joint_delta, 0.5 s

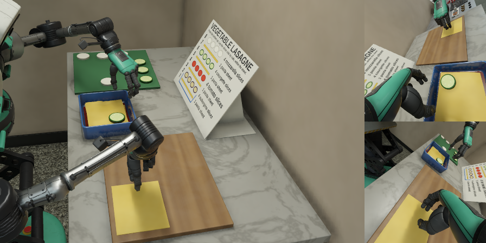R joints 97 79 -72 101 115 -88 -61, 463 -338 67, -2 -17 -99, 8 98 -17, 27, tips 15 25 125, 24 68 125, 6 68 125, -10 41 66, -21 39 60. L joints 90 48 -60 114 84 -74 9, 504 69 108, 0 -1 -100, -59 81 -1, 63, tips 15 -8 124, 24 -86 125, 6 -86 125, -10 -40 66, -22 -39 60. Torso joints 159. Base. Camera 317 -1045 771, 28 77 -57, 95 -30 6

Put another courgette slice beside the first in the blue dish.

R498499498499499502499499t500500500i500500500m500500500r500500500l500500500 L478562522386562508333501t500500500i500500500m500500500r500500500l500500500 T501 B500500500
